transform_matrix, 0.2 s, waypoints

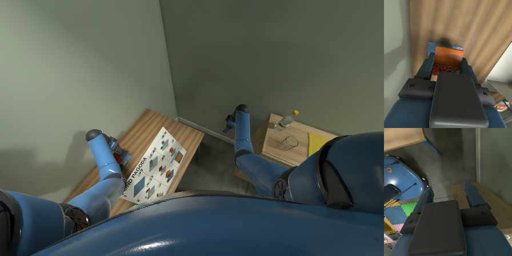R 572 -340 888, 12 16 -98, 81 -59 0, 78. L 511 446 873, 7 -5 -100, -51 -86 1, 62. Base. Camera 98 -9 1704, 52 -7 -85, -14 -99 0
right matrix: 0.580 0.805 0.123 0.572 0.788 -0.593 0.163 -0.340 0.204 0.002 -0.979 0.888; gripper: 0.078
left matrix: 0.858 -0.508 0.074 0.511 -0.505 -0.862 -0.049 0.446 0.089 0.005 -0.996 0.873; gripper: 0.062
base: 0.000 0.000 0.000

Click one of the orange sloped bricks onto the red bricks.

right matrix: 0.582 0.804 0.123 0.573 0.787 -0.595 0.160 -0.340 0.202 0.004 -0.979 0.887
left matrix: 0.868 -0.491 0.076 0.492 -0.489 -0.871 -0.045 0.465 0.088 0.002 -0.996 0.868; gripper: 0.049
base: 0.000 0.000 -0.001
